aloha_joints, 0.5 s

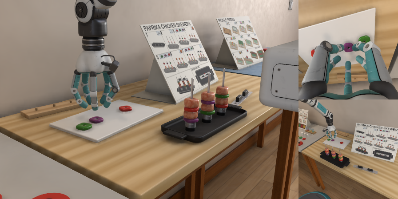R joints -5 52 82 0 46 -21, 680 55 68, 0 0 -100, 90 44 0, 45, tips 0 -31 147, 29 -9 146, 18 25 146, -18 24 146, -29 -9 146. Torso joints 780. Base. Camera 17 628 334, 61 -74 -29, -77 -63 0
[-0.087, 0.906, 1.435, 0.002, 0.796, -0.369, 0.28, 0.000, -0.031, 0.147, 0.029, -0.009, 0.146, 0.018, 0.025, 0.146, -0.018, 0.024, 0.146, -0.029, -0.009, 0.146, 0.780, 0.000, 0.000, 0.000]

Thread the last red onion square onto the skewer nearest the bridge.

[-0.088, 0.959, 1.418, 0.002, 0.761, -0.368, 0.29, 0.000, -0.031, 0.147, 0.029, -0.009, 0.146, 0.018, 0.025, 0.146, -0.018, 0.024, 0.147, -0.029, -0.010, 0.147, 0.780, 0.000, 0.000, 0.000]
